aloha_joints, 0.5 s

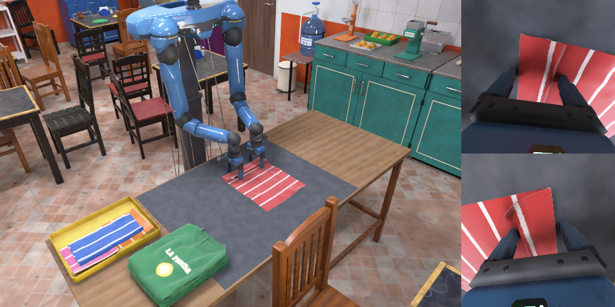R joints -19 2 88 0 -90 -71, 425 -99 816, 0 0 -100, -100 0 0, 86. L joints -24 5 84 0 -90 -66, 430 58 817, -1 0 -100, 100 0 -1, 86. Torso joints 775. Base. Camera 1590 -1090 1981, -64 53 -56, 66 75 -3
[-0.422, 0.086, 1.474, 0.001, -1.566, -1.151, 0.92, -0.327, 0.027, 1.539, -0.001, -1.565, -1.244, 0.91, 0.775, 0.000, 0.000, 0.000]

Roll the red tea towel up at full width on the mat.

[-0.424, 0.073, 1.491, 0.003, -1.564, -1.149, 0.78, -0.330, 0.017, 1.552, -0.001, -1.568, -1.241, 0.78, 0.775, 0.000, 0.000, 0.000]
